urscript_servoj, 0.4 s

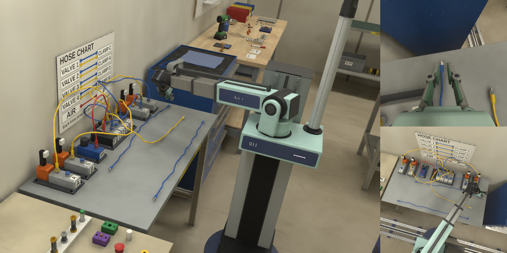R joints 110 81 123 123 -42 -76 -93, -338 -636 69, -65 9 -75, 14 99 0, 17. Torso joints 706. Base. Camera 1712 34 1020, -86 -22 -46, -30 94 12
servoj([1.9195, 1.4208, 0.123, 0.123, -0.7303, -1.3195, -1.6309])
rq_move(211)
set_torso([0.706])
set_base([0.000, 0.000, 0.0000])

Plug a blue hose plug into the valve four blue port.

servoj([1.9294, 1.3567, 0.129, 0.129, -0.7653, -1.2604, -1.5835])
